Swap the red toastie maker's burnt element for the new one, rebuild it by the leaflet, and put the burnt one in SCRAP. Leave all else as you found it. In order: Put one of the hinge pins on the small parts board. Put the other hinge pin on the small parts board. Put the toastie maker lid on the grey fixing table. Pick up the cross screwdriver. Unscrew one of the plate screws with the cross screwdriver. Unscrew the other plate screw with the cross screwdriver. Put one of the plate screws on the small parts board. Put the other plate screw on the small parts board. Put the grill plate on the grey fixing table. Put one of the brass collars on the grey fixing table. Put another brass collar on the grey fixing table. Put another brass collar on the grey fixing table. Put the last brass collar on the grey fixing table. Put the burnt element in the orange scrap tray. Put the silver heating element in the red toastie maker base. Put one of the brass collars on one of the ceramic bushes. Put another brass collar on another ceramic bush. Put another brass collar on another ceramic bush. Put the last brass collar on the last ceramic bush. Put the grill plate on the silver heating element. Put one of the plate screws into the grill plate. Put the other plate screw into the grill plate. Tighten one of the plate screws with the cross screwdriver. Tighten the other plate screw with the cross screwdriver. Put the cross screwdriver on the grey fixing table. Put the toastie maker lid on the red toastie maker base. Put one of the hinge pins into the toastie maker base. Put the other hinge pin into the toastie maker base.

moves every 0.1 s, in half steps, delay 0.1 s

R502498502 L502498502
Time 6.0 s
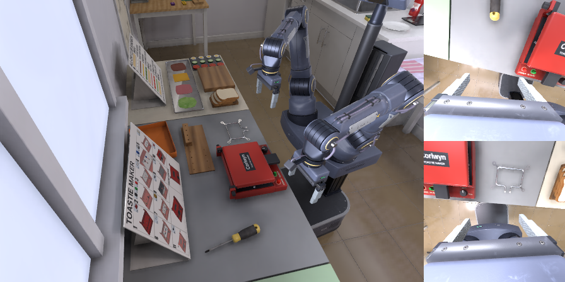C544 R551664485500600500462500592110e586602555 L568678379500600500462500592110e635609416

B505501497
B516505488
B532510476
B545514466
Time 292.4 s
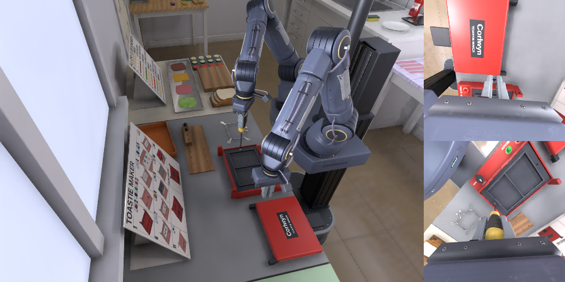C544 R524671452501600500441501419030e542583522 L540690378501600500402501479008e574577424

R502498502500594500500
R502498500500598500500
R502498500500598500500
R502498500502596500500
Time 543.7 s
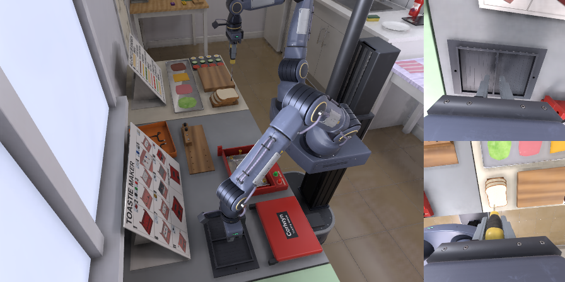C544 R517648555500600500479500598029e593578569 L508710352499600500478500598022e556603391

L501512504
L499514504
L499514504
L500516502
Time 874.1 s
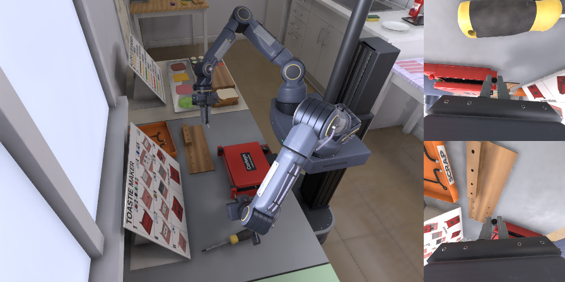C544 R486691476505587451583523550012e524609565 L516704381485571569402501478012e562607381

R528508470485520478500e481544520
R529512468485518478500e480550515
R529516464485518478500e478554515
R527516465485518478500e478556513
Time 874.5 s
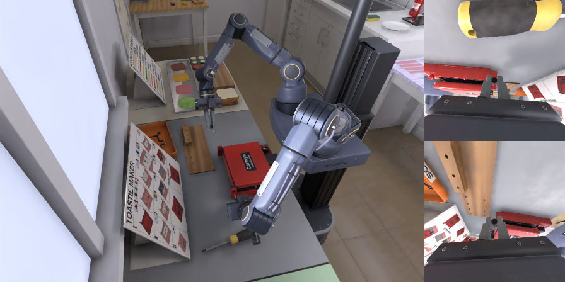C544 R492693469511580441592514536012e521618568 L516704381485571569402501478012e562607381

R527516465485520478500e480558513
R524520469485520478500e482562514
R520522472487516480500e484560510
R515532478491510489500e484550500
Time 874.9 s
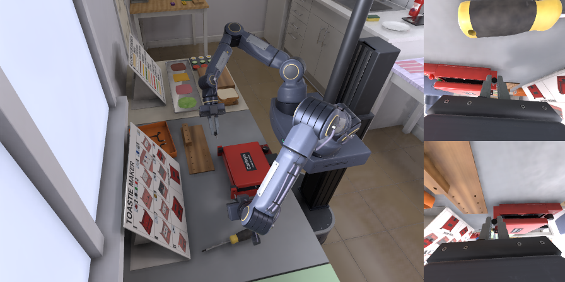C544 R496697463515572432597502523012e517630571 L516704381485571569402500478012e562607381

R511540481
R506534489500500500500
R503522494
hold
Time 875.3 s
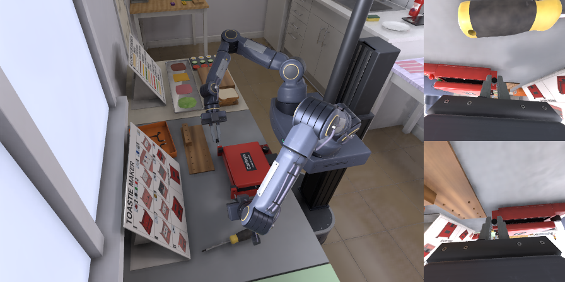C544 R498704460515571431598500521012e514636569 L516704381485571569402501478012e562607381

R502502500
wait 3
R502498500 L502498502
R504498499 L503498506
R505498497 L503498508
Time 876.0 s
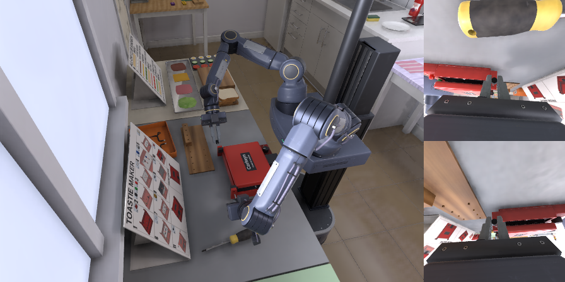C544 R498705459515571431598500521012e514636569 L516704381485571569402501478012e562607381

R507498495 L501498508
R505498495 L499498508
R505498495 L499498508
R505498495 L501498508
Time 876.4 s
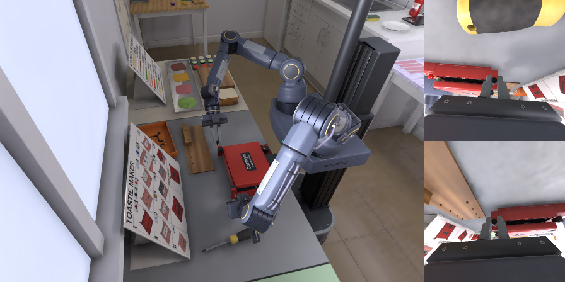C544 R498704458515571431598500521012e514635568 L516704383485571569402501478012e562606382

R505498495 L501498508
R503498494 L499498508
R503498494 L498498512
R501500504 L502498502
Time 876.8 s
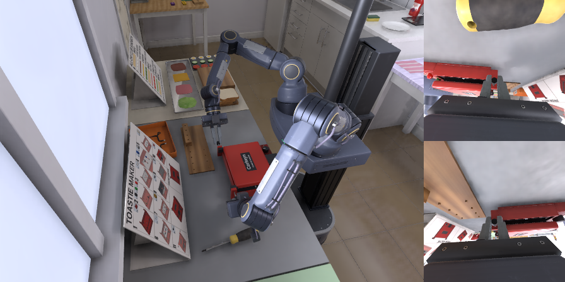C544 R499704457515571431598500521012e513635567 L516704383485571569402500478012e562606382

hold
hold
hold
R502498500
hold
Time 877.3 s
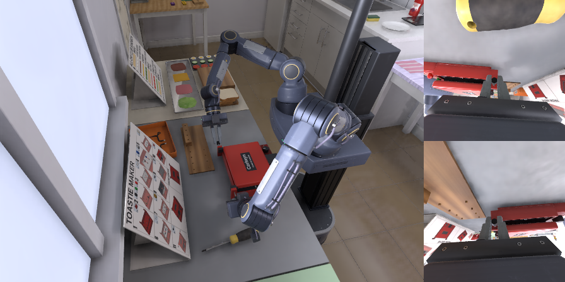C544 R499704457515571431598500521012e514635568 L516704383485571569402501478012e562606382

R502498500 L500498502
R502498498 L500496500
R503498496 L498496502
R503498496
R503498496 L499498504
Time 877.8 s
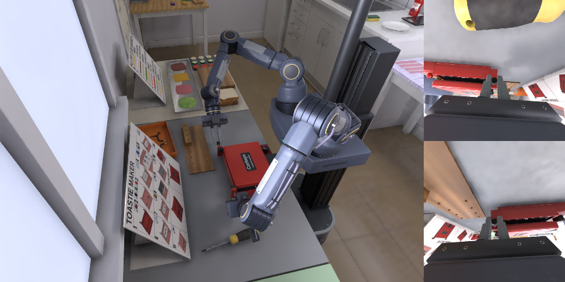C544 R499704457515571431598500521012e513635567 L515704383485571569402501478012e562606382

R503498496 L501498506
R503498496 L501498508
R503498496
R503498496 L499498506
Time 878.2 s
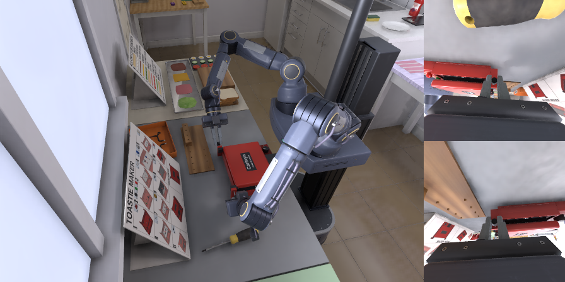C544 R499704456515571431598500521012e513635566 L515704384485571569402501478012e562606383

R503498496 L499498506
R503498496 L499498506
R503498496 L499498508
R503498496 L501498508
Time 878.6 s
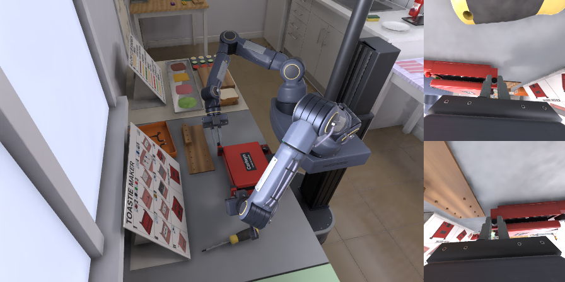C544 R499704455515571431598500521012e513635565 L515704385485571569402501478012e562605383

R503498496 L501498508
R503498496 L501498506
R503496496 L499498506
R503498496 L499498506
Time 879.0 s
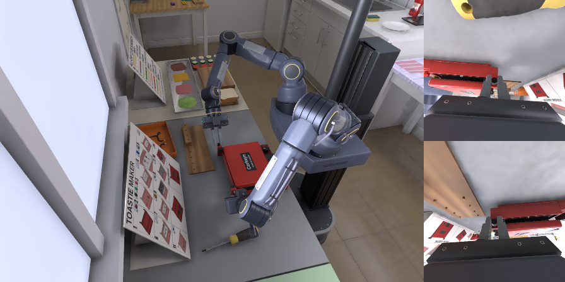C544 R499704454515571431598500521012e512635564 L515704386485571569402501478012e562605383

R503498496 L499498508
R503498496
R503498496 L499500506
R503498496 L499500506
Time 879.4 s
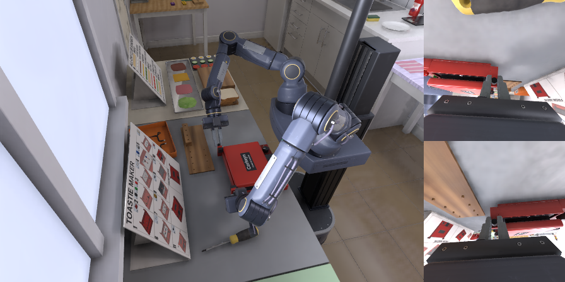C544 R500704453515571431598500521012e512634564 L514704387485571569402501478012e562605384

R503500496 L499498508
R503500496 L499498508
L499498506
R503498496 L499498506
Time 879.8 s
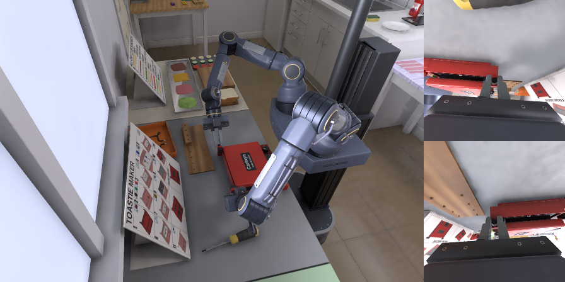C544 R500704452515571431598500521012e512635563 L514704388485571569402501478012e561604384

L499498506
R502498500 L502498500
hold
hold
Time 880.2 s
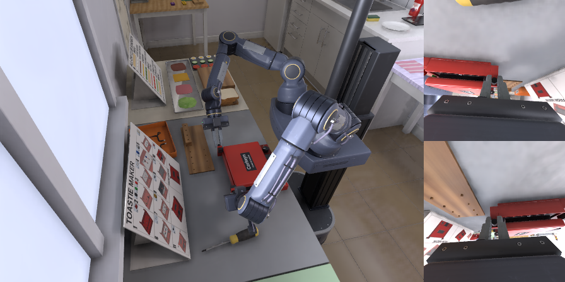C544 R500704452515571431598500521012e512634563 L514704388485571569402501478012e561604384

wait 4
L502498502
hold
L501498504
L501498504
L499498504
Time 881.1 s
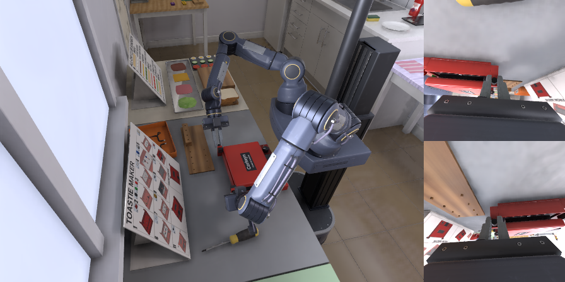C544 R500704452515571431598500521012e512634563 L514704389485571569402501478012e562604384

L499498504
L499498506
L502498502
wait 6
R502498498
L501498504
R503498496
L499498506
hold
hold
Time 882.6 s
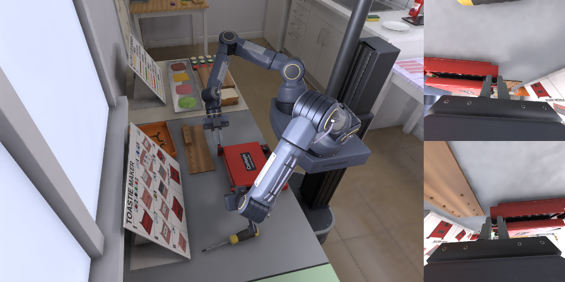C544 R500704452515571431598500521012e512634563 L514704389485571569402501478012e562604385

hold
hold
hold
hold
hold
hold
R503498494 L499498508
R503498492
L499498510
R505498491 L498498512
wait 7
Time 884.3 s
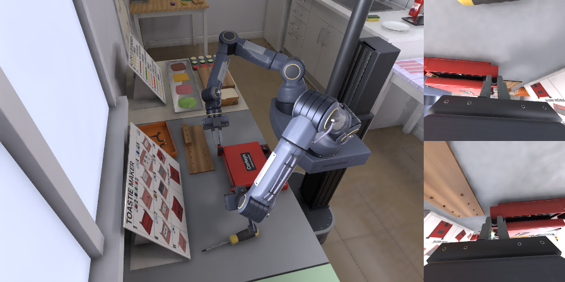C544 R500704452515571432598500521012e512634562 L514704389485571568402501478012e562603385

R505498493 L499498510
R503498496 L501498508
L501498506
R502498500 L501498504
L502498502
R502498502 L502498500
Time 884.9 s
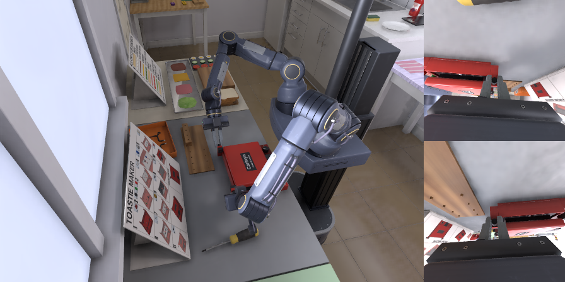C544 R500704452515571431598500521012e512634563 L514704389485571569402500478012e562604384

L502498498
hold
hold
hold
hold
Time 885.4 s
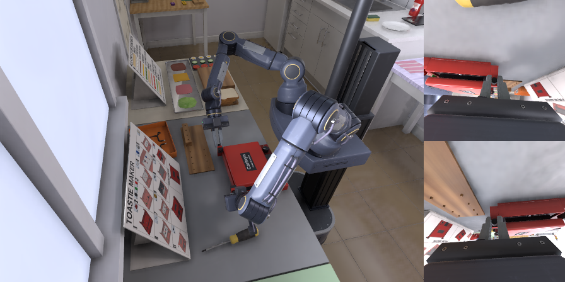C544 R500704452515571431598500521012e512634563 L514704388485571569402501478012e562604384

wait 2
L501498504
hold
R502498500 L501498506
R502498498
hold
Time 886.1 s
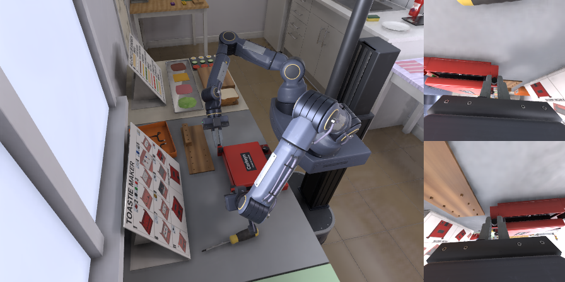C544 R500704452515571431598500521012e512634563 L514704389485571569402500478012e562604384

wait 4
R502498498500500500515 L499498504500500500514
R502498498500500500511 L499498504500500500512
hold
hold
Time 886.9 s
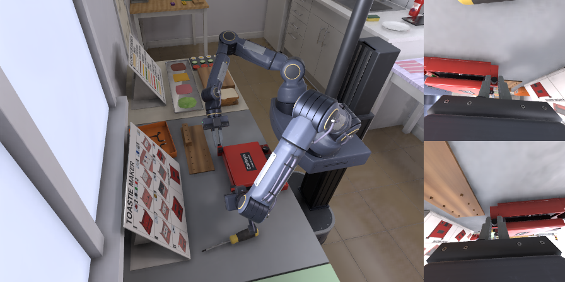C544 R500704452515571431598500521013e512634563 L514704389485571569402501478026e562604385

hold
hold
hold
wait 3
R501494508500500500536 L503494496500500500536
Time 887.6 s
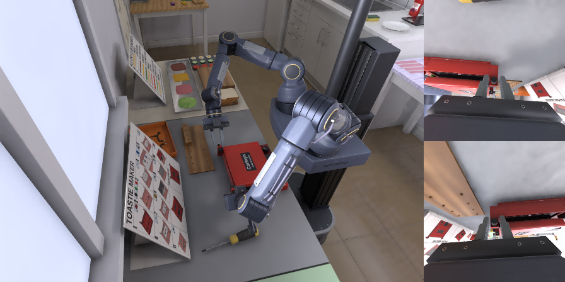C544 R500704451515571431598500521023e512634562 L514704389485571569402501478024e562604385

R500488514 L505488491
R497476524 L507476479
R496466532 L508466471
R496458542 L513458463
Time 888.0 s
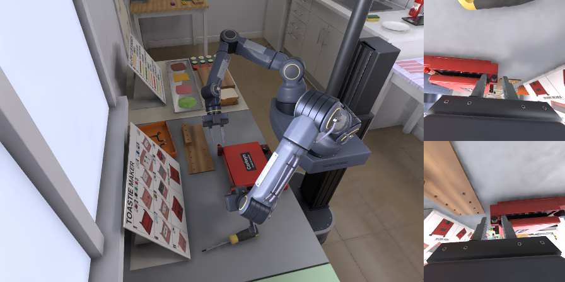C544 R499700456515571431598500521046e514632567 L515700385485571569402501478050e563603384

R500452544 L517454462
R508450544 L525452463
R516450543 L533450466
R524448544 L538448471
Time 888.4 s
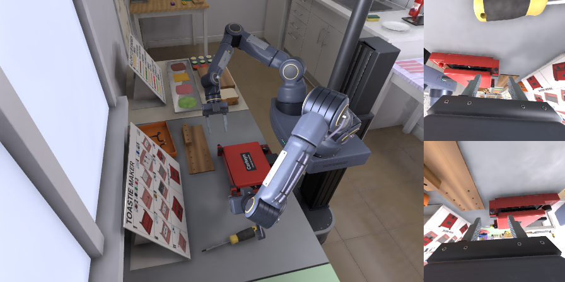C544 R500690465515571431598500521059e520627575 L519690377485571569402501478060e568599383

R528448542e536486543 L540448477
R529448540 L541448477
R527448540 L539448479
R527448540e539494540 L539448479
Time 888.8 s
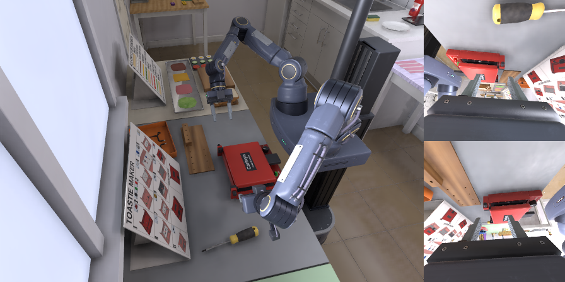C544 R505679473515571431598500521059e529623584 L527680372485571569402501478060e575594384

R527448540e539502542 L541448481
R527454538e537500535 L538452485
R524458534e532498529 L534460487
R517470523e519508523 L528472490
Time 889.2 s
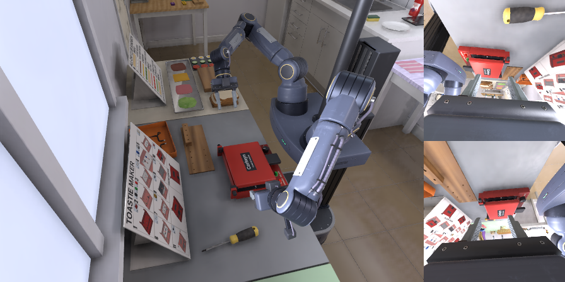C544 R510670481515571431598500521059e537622591 L535670369485571569402501478060e581590386

R510480514e508514515 L517482494
L508490499
hold
L502498500
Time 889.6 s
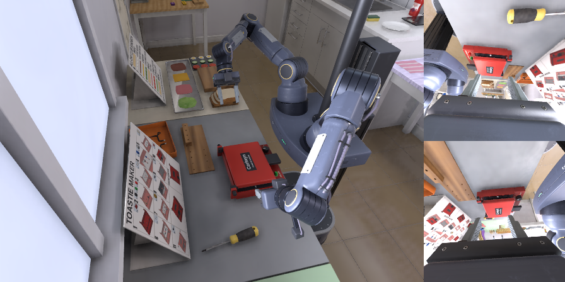C544 R511667482515571431598500521059e538624593 L537668368485571569402501478060e582589386

hold
hold
hold
hold
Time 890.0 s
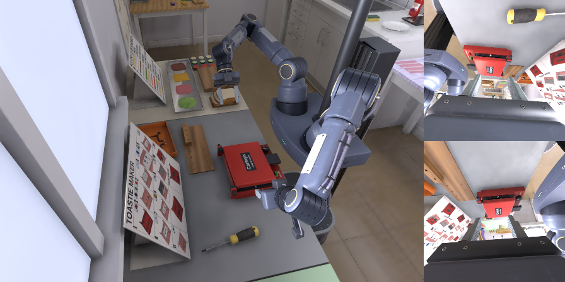C544 R512667482515571431598500521059e538624593 L537668368485571569402501478060e582589386

hold
hold
hold
hold
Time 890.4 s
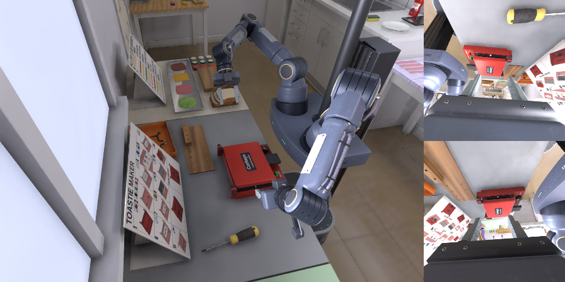C544 R512667482515571431598500521059e538624593 L537668368485571569402501478060e582589386

done
